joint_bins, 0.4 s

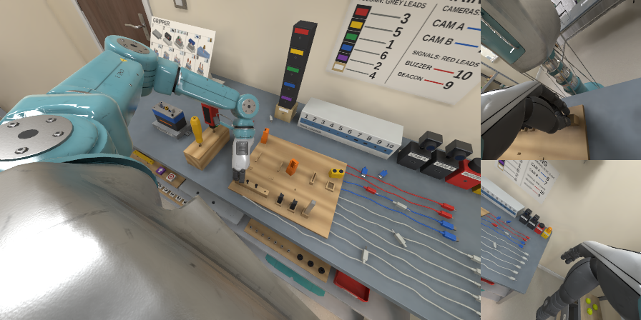R joints 117 93 -73 115 -88 92 -158, 369 -449 405, 0 0 -100, 100 0 0, 96, tips 15 -12 123, 21 106 124, 4 106 125. L joints 85 61 -111 98 120 -71 -111, 333 293 52, 0 0 -100, 70 71 0, 2, tips 15 -39 124, 24 -56 126, 7 -56 125. Torso joints 379. Base. Head 45 52. Camera 98 53 568, 43 43 -79, 71 -71 0

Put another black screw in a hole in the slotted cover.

128 128 128 128 128 128 128 255 128 128 128 128 128 128 128 128 128 129 129 129 129 128 127 129 0 128 128 128 128 128 128 128 128 128 128 128 128 128 128 128
